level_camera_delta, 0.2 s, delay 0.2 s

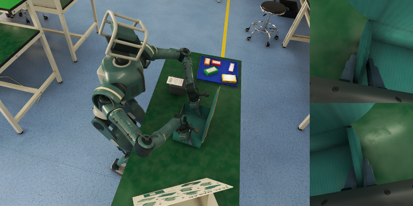R 252 1182 716, 42 89 -16, -34 0 -94, 9. L 337 1182 954, 42 90 -15, -33 0 -94, 23. Base. Camera 1215, 2 76 65, 100 -3 0

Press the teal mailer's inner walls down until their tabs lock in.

R499510500501499502496 L503507507501499501477 B500500500
